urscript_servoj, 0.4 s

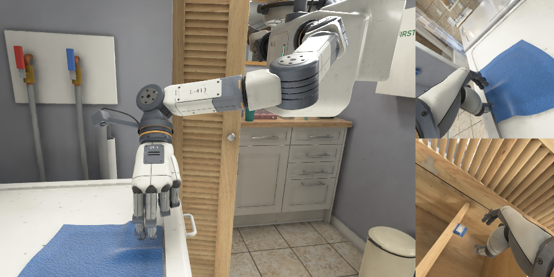R joints -19 121 -48 114 72 69 -75, 399 -345 1170, 99 -3 -12, 3 100 -1, 59, tips 15 10 124, 24 84 126, 6 83 125, -10 40 66, -22 39 59. L joints 59 46 -71 72 37 -95 114, 490 385 992, -1 2 -100, -3 -100 -2, 40, tips 15 -19 125, 24 -75 126, 6 -75 125, -10 -40 66, -21 -39 60. Torso joints 739. Camera 471 789 1256, -19 -95 -26, -98 19 4
servoj([-0.3353, 2.1072, -0.8335, 1.9859, 1.2582, 1.2063, -1.3029]) # right
rq_move(99) # right
set_thumb([0.015, 0.010, 0.124]) # right
set_index([0.024, 0.084, 0.126]) # right
set_middle([0.006, 0.083, 0.125]) # right
set_ring([-0.010, 0.040, 0.066]) # right
set_little([-0.022, 0.039, 0.059]) # right
servoj([1.0249, 0.8065, -1.2451, 1.2652, 0.6408, -1.6662, 1.9927]) # left
rq_move(148) # left
set_thumb([0.015, -0.019, 0.125]) # left
set_index([0.024, -0.075, 0.126]) # left
set_middle([0.006, -0.075, 0.125]) # left
set_ring([-0.010, -0.040, 0.066]) # left
set_little([-0.021, -0.039, 0.060]) # left
set_torso([0.739])

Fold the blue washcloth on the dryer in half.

rq_move(98) # right
set_thumb([0.015, 0.009, 0.125]) # right
set_index([0.024, 0.083, 0.126]) # right
set_middle([0.006, 0.084, 0.125]) # right
set_little([-0.021, 0.039, 0.059]) # right
servoj([0.9865, 0.7788, -1.2550, 1.2723, 0.6191, -1.6498, 2.0303]) # left
rq_move(117) # left
set_thumb([0.015, -0.014, 0.125]) # left
set_index([0.024, -0.081, 0.126]) # left
set_middle([0.006, -0.080, 0.125]) # left
